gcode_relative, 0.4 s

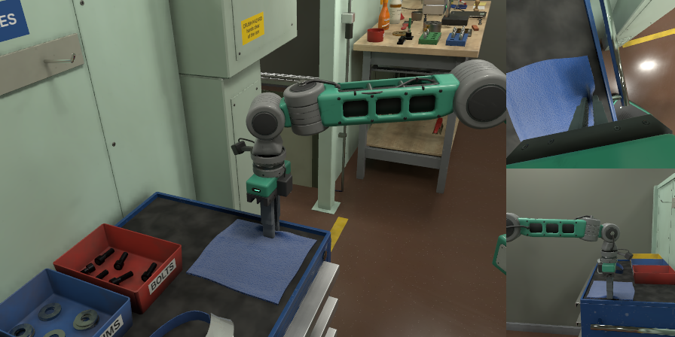R 633 -272 975, 1 -1 -100, -73 -69 0, 12. Camera 897 493 1564, -26 -84 -48, -95 32 -6

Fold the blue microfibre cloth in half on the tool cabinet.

G91 G1 X3.8 Y3.3 Z0.0 A0.2 B0.2 C0.3 S6.0
